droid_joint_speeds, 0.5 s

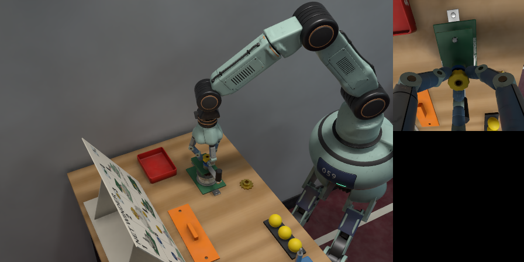R joints 38 26 97 9 50 -164, 385 -311 104, 0 1 -100, -51 86 1, 24, tips 0 -20 146, 17 9 147, -17 10 146. Torso joints 221. Base. Camera 1207 342 1118, -58 -49 -65, -65 76 0

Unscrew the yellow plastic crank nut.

[0.00, 0.00, 0.00, 0.00, 0.00, -0.02, 0.93, 0.000, -0.016, 0.008, 0.020, 0.012, 0.010, -0.018, 0.010, 0.010, 0.000, 0.000, 0.000, 0.000]
